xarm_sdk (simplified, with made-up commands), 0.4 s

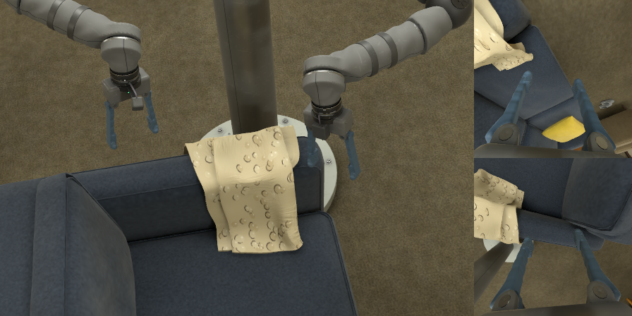R 484 -132 815, 19 -4 -98, 72 -67 17, 91. L 448 337 772, 15 13 -98, 27 95 17, 91. Camera 1407 499 2091, -56 -23 -79, -27 96 -9
right.set_servo_cartesian([483.7, -132.2, 814.9, 170.3, -5.8, 48.2])
right.set_gripper_position(624)
left.set_servo_cartesian([447.8, 336.6, 772.0, 170.3, 6.4, 163.3])
left.set_gripper_position(624)

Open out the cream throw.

right.set_servo_cartesian([409.3, -99.0, 747.6, 156.8, -4.2, 92.6])
right.set_gripper_position(508)
left.set_servo_cartesian([321.0, 260.7, 723.4, 157.7, 6.7, 127.4])
left.set_gripper_position(508)
